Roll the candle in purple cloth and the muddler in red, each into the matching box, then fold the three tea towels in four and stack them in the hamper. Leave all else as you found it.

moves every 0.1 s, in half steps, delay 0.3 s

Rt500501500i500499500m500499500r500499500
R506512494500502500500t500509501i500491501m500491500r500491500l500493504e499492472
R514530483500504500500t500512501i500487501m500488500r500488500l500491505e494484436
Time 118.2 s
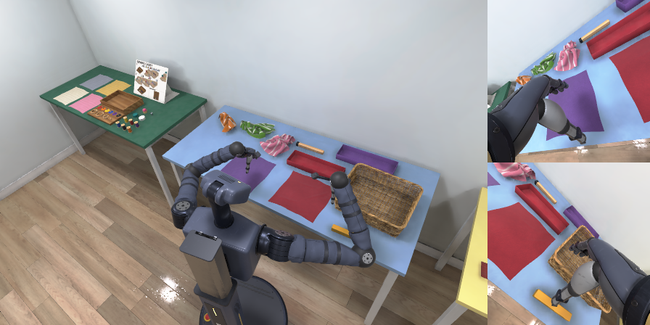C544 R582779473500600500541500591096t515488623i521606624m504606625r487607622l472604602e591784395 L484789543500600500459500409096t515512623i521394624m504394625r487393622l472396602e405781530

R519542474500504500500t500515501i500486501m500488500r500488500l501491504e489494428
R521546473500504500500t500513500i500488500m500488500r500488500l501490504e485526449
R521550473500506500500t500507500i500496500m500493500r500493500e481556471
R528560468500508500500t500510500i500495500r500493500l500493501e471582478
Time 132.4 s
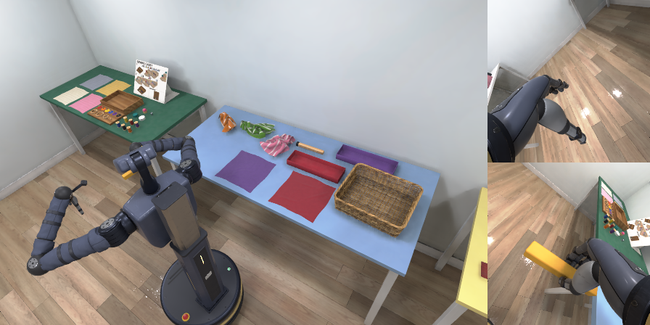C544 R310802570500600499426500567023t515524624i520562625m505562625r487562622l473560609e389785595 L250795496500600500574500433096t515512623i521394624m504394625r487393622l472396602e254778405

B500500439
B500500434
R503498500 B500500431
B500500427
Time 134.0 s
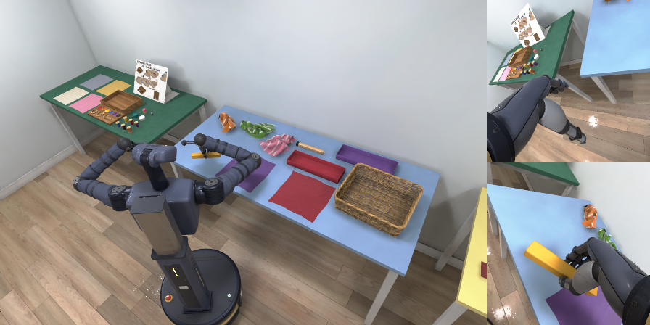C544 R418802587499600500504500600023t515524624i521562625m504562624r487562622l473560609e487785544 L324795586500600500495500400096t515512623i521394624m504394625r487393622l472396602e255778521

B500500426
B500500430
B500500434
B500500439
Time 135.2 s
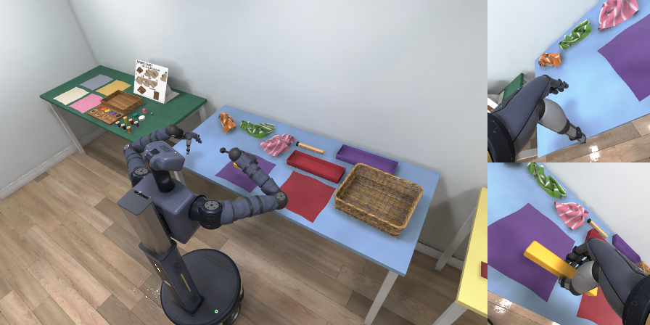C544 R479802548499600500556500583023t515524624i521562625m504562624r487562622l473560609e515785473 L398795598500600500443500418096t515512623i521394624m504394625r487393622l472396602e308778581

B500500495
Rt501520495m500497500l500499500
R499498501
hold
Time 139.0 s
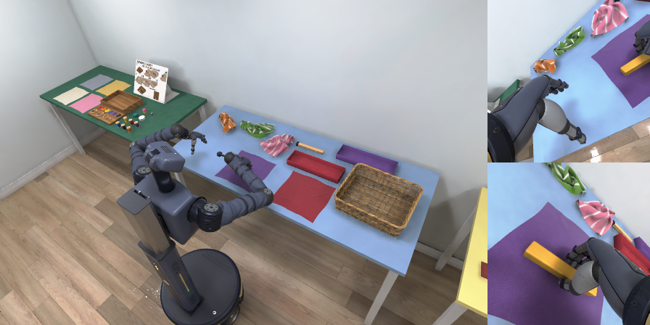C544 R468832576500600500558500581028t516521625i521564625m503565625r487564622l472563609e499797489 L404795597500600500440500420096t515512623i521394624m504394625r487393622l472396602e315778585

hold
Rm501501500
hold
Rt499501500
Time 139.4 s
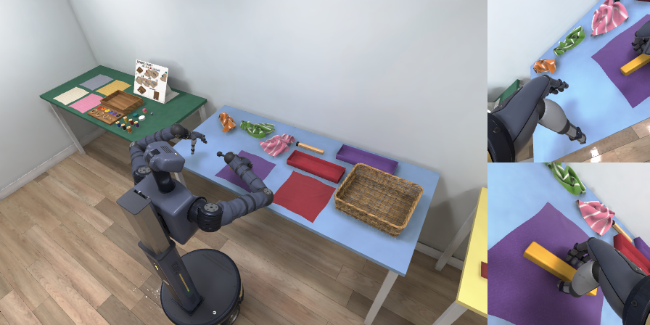C544 R468832576500600500558500581045t515516625i521576625m503576625r487575622l472578609e499797489 L404795597500600500440500420096t515512623i521394624m504394625r487393622l472396602e315778585

hold
Rt500501500
hold
R500488497 L506508494t500492501i500508501m500508500r500509500l500506503
R500468497 L515524487t500489501i500512501m500512500r500512500l500509505
R500454497 L525538480500502500500t500487501i500513501m500512500r500512500
R501452496 L531546474t500488500i500511500m500512500r500512500l501506503
R503464486 L535548470t500488500i500511500m500512500r500512500l501509503
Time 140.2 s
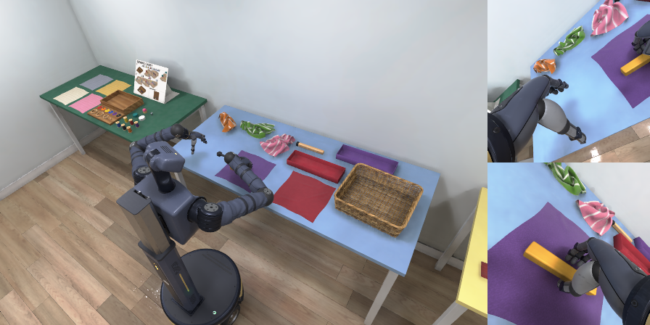C544 R468831576500600500558500581044t515517625i521576625m504576625r487577621l472579609e499797489 L404795597500600500440500420096t515510624i521397625m504396625r487396622l472397603e315778585

R508482469500502500500 L539548465t500488500i500510500m500512500r500512500l501510502
R516498446e527500460 L542546462t500488500i500511500m500512500r500512500l500513501
R524502420500504500500e538502440 L544544460t500489500i500512500m500512500r500511500
R526500406500504500500 L544542460t500492500i500505500m500505500r500505500l499504498
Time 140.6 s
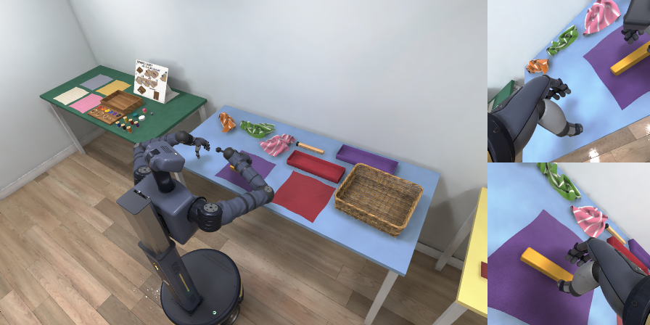C544 R468822574500600500558500581044t515518625i521576625m504576625r487577621l472579609e500793490 L411805591500600500439500421065t515493624i521414626m504413625r488413622l473408608e320783586

R525500405 L543544461t500498500i500504500m500504500r500504500
R518506415499502501500 L539544465t500501500m500501500l500504500
R511516430 L533548468t500495499i500506499m500503499
R506526445 L529548473t500498500i500501500m500501500
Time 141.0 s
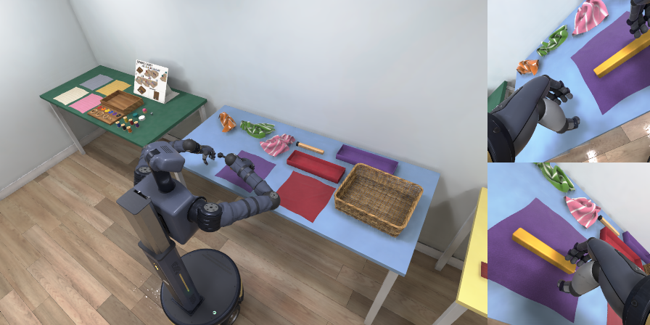C544 R472822559500600501560499580044t515518625i521576625m504576625r487577621l472579609e507794478 L420814583500600500439500421038t515480625i521427626m504426625r488426622l473422609e331790588

R503532456 L526542478t500493499i500503499m500502500
R502528469 L518530484t500501500i500498500m500500501
L507514493
Lm500499500
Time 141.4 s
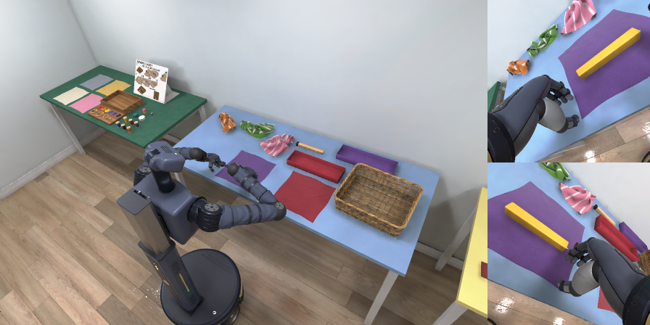C544 R475825543500600500561500579044t515518625i521576625m504576625r487577621l472579609e512796464 L427824576500600500439500421032t515477624i521431625m504429625r488428622l473425609e340797587

R499500501 L499500501
L500500500
hold
hold
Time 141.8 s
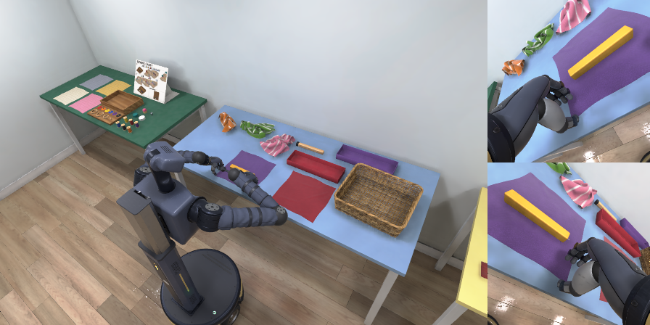C544 R475828539500600500561500579044t515518625i521576625m504576625r487577621l472579609e513798460 L430828574500600500439500421034t515477624i521429625m504429626r488428622l473426609e342799586

hold
hold
R499510499t500504500i500498500m500499500r500496500l500496500 L501510499e497500500
R499520499t501517497i500491499m500496499 L503520497e496502499
R500526500t500505500i500497500m500499500 L501524499
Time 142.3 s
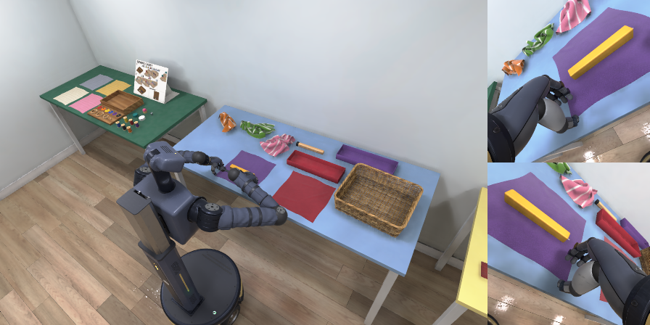C544 R475828539500600500561500579044t515518625i521576625m504576625r487577621l472579609e513798460 L430828574500600500439500421034t515478624i521429625m504428625r488428622l473426609e342799586

R500522500500502497500t501516496i500491498m500494499 L501522499501502499500
R499514499t499493501i500502500m500498500 L500514500
R499504499500500500500 L500504500500500500500
Rt499490502m500501501
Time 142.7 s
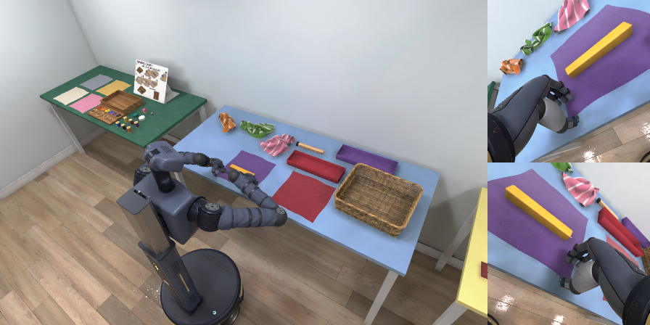C544 R475832539500600500561500579029t516528623i521570625m504574625r487573621l472575609e512799459 L430832574500600500439500421034t515478624i521429625m504428625r488428622l473426609e342800586

hold
R500500500
R499502501 L500502500
L500504500
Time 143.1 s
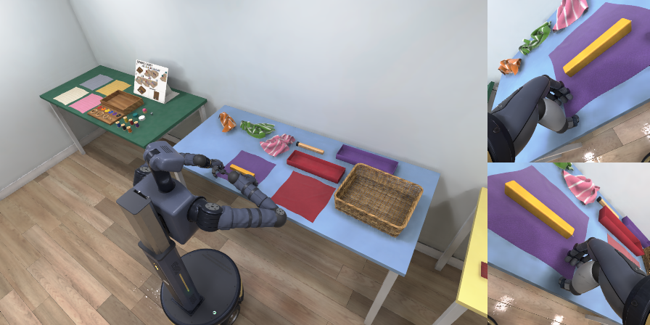C544 R475834539500600500561500579034t515523624i521572625m504572625r487573621l472575609e512800459 L430834574500600500439500421034t515478624i521429625m504428625r488428622l473426609e341801585

R500502500 L500506500
R501502499 L500506500
R500504500 L499506499
R500504500
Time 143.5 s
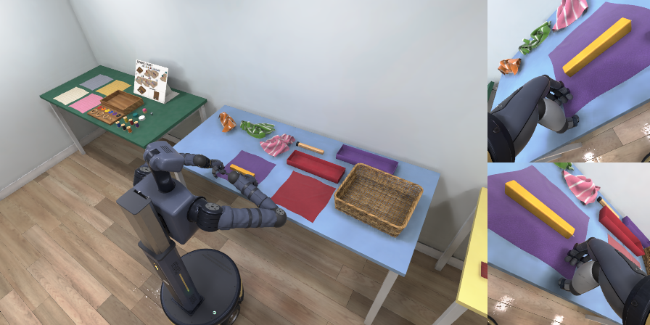C544 R475834539500600500561500579035t515522625i521572625m504572626r487573621l472575609e512800459 L430834574500600500439500421034t515478624i521429625m504428625r488428622l473426609e341801585

hold
Rt501500500
hold
Lt500501501
Rt501505500i500497500m500496500r500496500l500496500 Lt500497500i500503500m500504500r500504500l500503500
Ri500496500m500495500r500495500 Lt500496500i500504500m500505500r500505500l500504500
Rt500505500m500495500r500495500l500495500 Lt500496500i500504500m500505500r500505500l500504500
Rt500505500i500496501m500495500r500495500l500495500 Lt500496500i500504500m500505500r500505500l500505500
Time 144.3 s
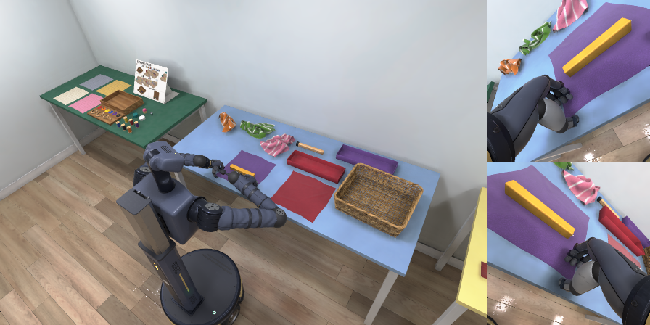C544 R475834539500600500561500579035t515522624i521572625m504572625r487573621l472575609e512800458 L430834574500600501439501421034t515477624i521429625m504428625r488428622l473426609e341801585

Rt500505500m500495500r500495500l500495500 Lt500495500i500504500m500505500r500505500l500505500
Rt500506500i500495500m500495500r500495500l500494500 Lt500495500i500504500m500505500r500505500l500505500
Rt500506500i500493500m500495500r500495500l500494500 Lt500494500i500505500m500505500r500505500l500506500
Rt500505500i500493500m500495500r500495500l500494500 Lt500493500i500505500m500505500r500505500l500506500
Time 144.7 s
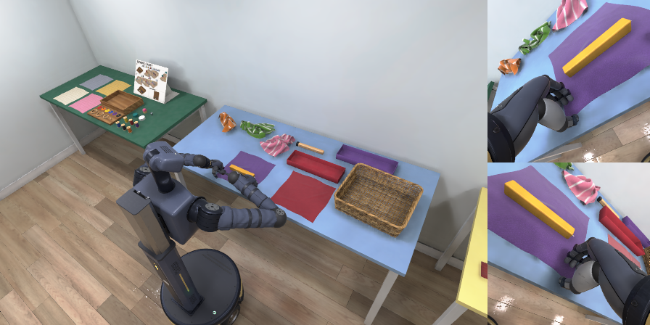C544 R475834539500600500561500579027t515525625i521568625m504566626r487567621l472569609e512800458 L430834573500600500439500421027t515476624i521433625m504434625r488434622l472431609e341801585

Rt500506500i500493500m500494500r500495500l500494500 Lt500492499i500505500m500505500r500505500l500506500
Rt500506499i500492499m500494499r500495500l500494500 Lt500491499i500505500m500505500r500505500l500506500
Rt500506499i500492499m500494499r500495500l500494500 Lt500491499i500505500m500505500r500505500l500506500
Rt500506500i500493500m500495500r500495500l500494500 L500506503i500505500m500505500r500506500l500506500
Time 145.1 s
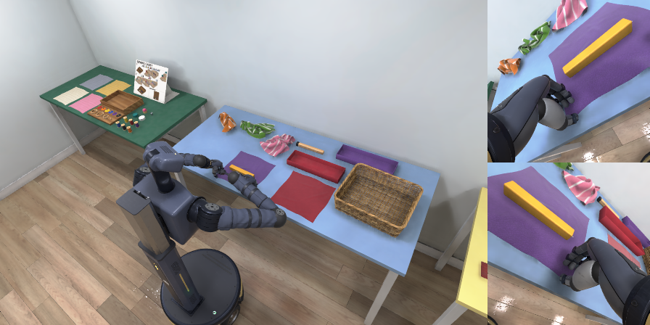C544 R475834539500600500561500579014t515531625i521561626m504560626r487560622l472561609e512800458 L430834573500600500439500421019t515474625i521439625m504440625r488441622l472438610e341801585

Ri500494499m500496500r500495500l500494500 Lt500494500i500505500m500505500r500506500l500506500
Rt500505500i500494499m500496500r500495500l501495500 Lt500494500i500505500m500505500r500506500l501505500
R500506500t500507500m500495500r500495500 Lt500494500i500506499m500505500
Rr500496500 Lt500492500i500506499
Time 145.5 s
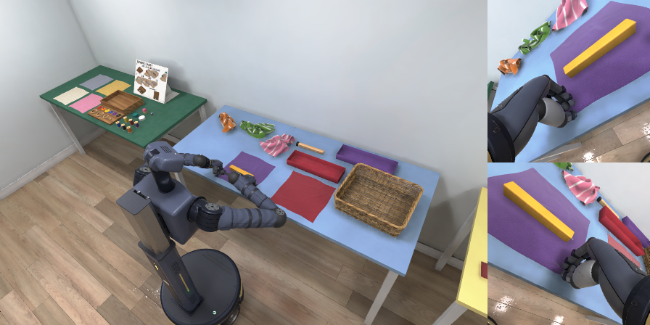C544 R475834539500600500561499579000t515538624i521553626m504553625r487554622l472554610e512800458 L430834573500600500439500421005t515466625i521445626m504447625r487447622l472446610e341801585

Rt501512496i499493498m500497498 Lt500491499
R503506500t503530487i497483493m501490495 Lt500490499
Rt506545476i496476487m501486492 L499506501t502479492i499509496m500505497
R501504501t506548473i496475487m501485492 Lt504463483i497518492m501510495
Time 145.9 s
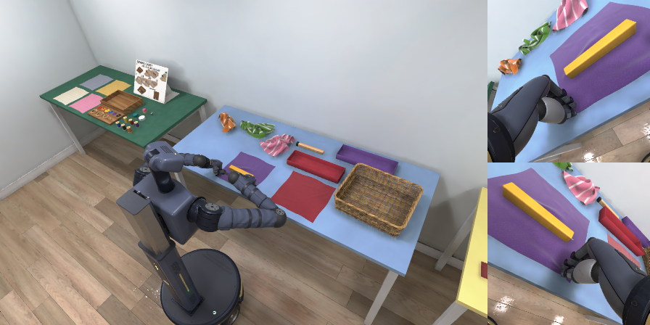C544 R475834539500600500561499579000t515540626i522551626m504550627r487548622l473549610e512800459 L430834573500600500439500421000t515463626i521450626m504452626r487453622l473451610e341801585

Rt506547473 Lt506452472i497522487m502513492
Lt507455474i496521488m501512493
L501504501
R501506499 Lt508462476
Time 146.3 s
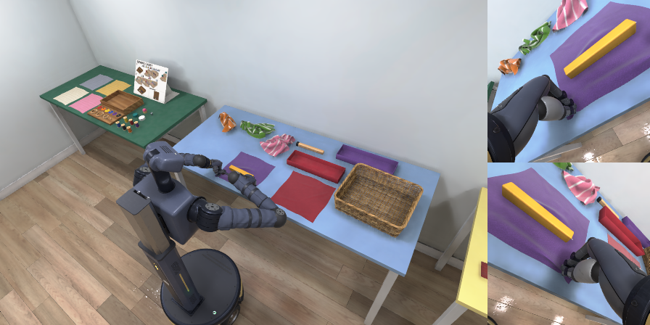C544 R475834539500600500561500579000t515542625i522550625m504550626r487547622l473549610e512800459 L430834573500600500439500421000t514457625i521454624m504453625r487453622l473451610e341801585

L500504500
Lt507461476
hold
hold
R503500500499500501500 L501500501499500501500
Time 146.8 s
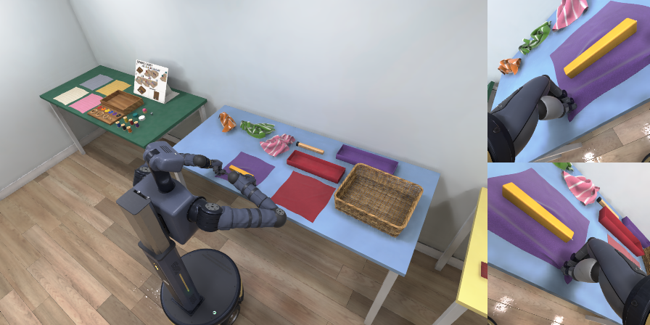C544 R475834539501600500561499579000t512545625i521545624m503551627r487547622l473549610e512800459 L430834574500600500439500421000t514451624i522454624m504454625r487453622l473451610e341801585

R504494501496500504500 L503494503497500503500
R504488504496500504500 L504486504494500503500
R501484504494500503500 L503482503493500504500
R501482504493500504500t509539476m503482490 L501480504493500504500
R503482503494500506500 L503480506494500503500
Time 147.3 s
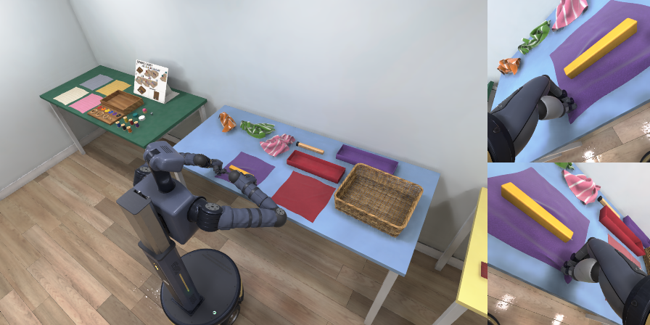C544 R475833539499600498561502579000t512548624i521546624m502552628r487547622l473549610e512800459 L430834574499600499439498421000t514451624i522453624m504454625r487453622l473451610e342801585

R503486503496500504500 L504484504496500504500t501506501i499496501m500496500r500496500l500496500
R503490503496500504500 L503488503497500503500
R501494501 L501492501
Lt503487494i498509496m500503498
